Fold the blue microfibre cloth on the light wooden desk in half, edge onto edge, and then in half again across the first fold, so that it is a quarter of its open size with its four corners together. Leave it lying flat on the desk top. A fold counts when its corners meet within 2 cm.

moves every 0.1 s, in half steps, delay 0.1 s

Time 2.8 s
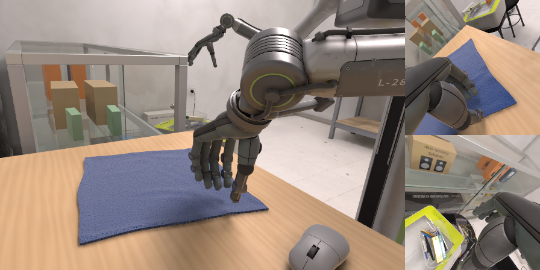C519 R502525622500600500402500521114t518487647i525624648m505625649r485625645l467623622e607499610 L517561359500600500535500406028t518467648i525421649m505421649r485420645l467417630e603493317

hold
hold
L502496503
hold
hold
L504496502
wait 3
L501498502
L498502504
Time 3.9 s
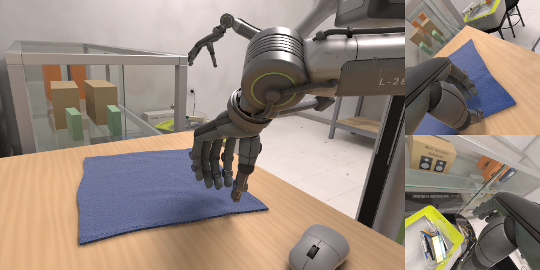C519 R502525622500600500402500521114t518487647i525624648m505625649r485625645l467623622e607499610 L517561359500600500535500407028t518467648i525421649m505421649r485420645l467417630e603493317

L496506505
L496508505
L499510503
L501510502
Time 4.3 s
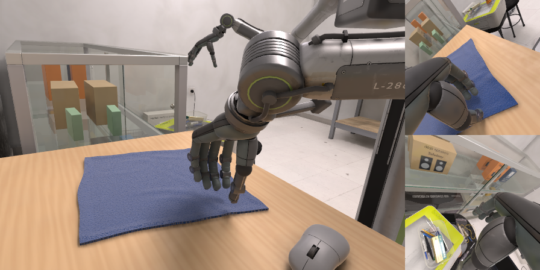C519 R502525622500600500402500521114t518487647i525624648m505625649r485625645l467623622e607499610 L516562360500600500535500406028t518467648i525421649m505421649r485420645l467417630e603494318

L503510501
L501510502
L501512502
L501512502
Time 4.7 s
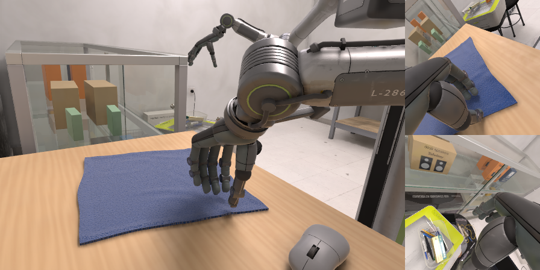C519 R502525622500600500402500521114t518487647i525624648m505625649r485625645l467623622e607499610 L516564360500600500535500406028t518467648i525421649m505421649r485420645l467417630e603496319

L503512501
L503510501
L503510501
L501510502
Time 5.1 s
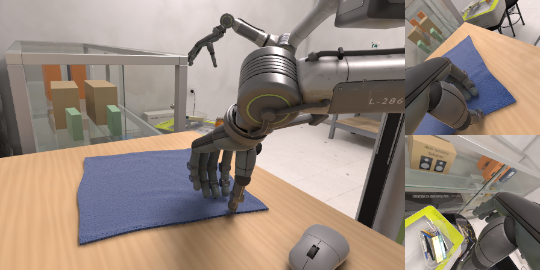C519 R502525622500600500402500521114t518487647i525624648m505625649r485625645l467623622e607499610 L516567360500600500535500407028t518467648i525421649m505421649r485420645l467417630e603497320

L501510502
L501510502
L503512501
L501498502
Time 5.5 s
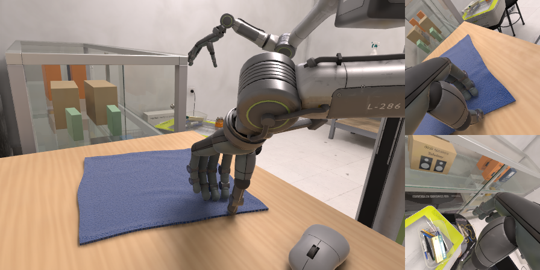C519 R502525622500600500402500521114t518487647i525624648m505625649r485625645l467623622e607499610 L516568360500600500535500406028t518468648i525422649m505422649r485420645l467417630e603499321

hold
L502498499
Li500499501
Li500498501
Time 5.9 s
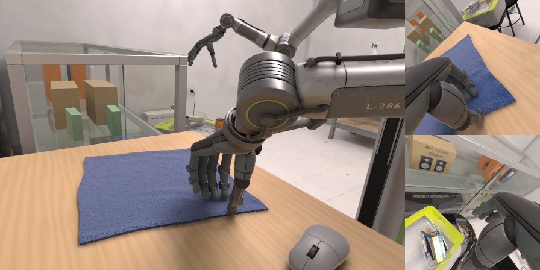C519 R502526622500600500402500521114t518487647i525624648m505625649r485625645l467623622e607499610 L516568360500600500535500406028t518468648i525422649m505421649r485420645l467417630e602499321

Lm500499500
Lt500498500i500501500m500501500r500501500l500501500
Lt500495500i500506500m500504500r500504500l500505500
Lt500494500m500505500r500505500
Lt500495500i500507500m500505500r500505500l500505500
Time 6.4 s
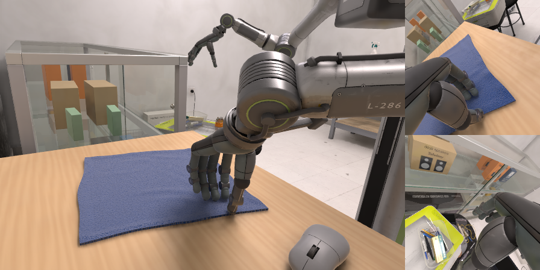C519 R502525622500600500402500521114t518487647i525624648m505625649r485625645l467623622e607499610 L516568360500600500535500406026t518466648i525423650m505422649r485422645l467419630e603498321

Lt500495500i500507500m500505500r500505500l500505500
Lt500495500i500507499m500505500r500505500l500505500
Lt500495500i500508499m500505500r500505500l501505500
Lt500495500i500507500m500505500r500505500l501505500
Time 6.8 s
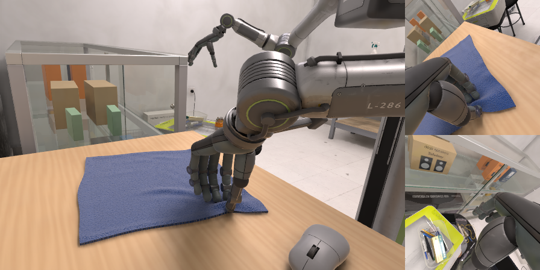C519 R502525622500600500402500521114t518487647i525624648m505625649r485625645l467623622e607499610 L516568360500600500535500406012t518459648i525431650m505428649r485428645l467426630e603498321

Lt500494500i500506500m500505500r500505500l500505500
Lt500493499i500508499m500505500r500505500l500505500
Lt500492499i500508498m500506500r500505500l500505500
Lt500492499m500506500r500505500l500505500
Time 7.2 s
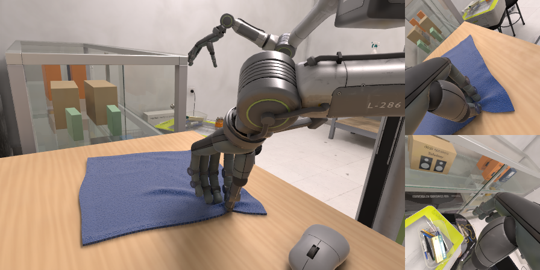C519 R502525622500600500402500521114t518487647i525624648m505625649r485625645l467623622e607499610 L516568360500600500535500406003t518456649i525436650m505434649r485435645l467432630e603498321

Lt500497499i500503499m500506499r500505500l500505500
Lt500495498m500504499r500505500l500505500
Lt502482495i499509497m500504498
Lt503469488i498516494m500507496
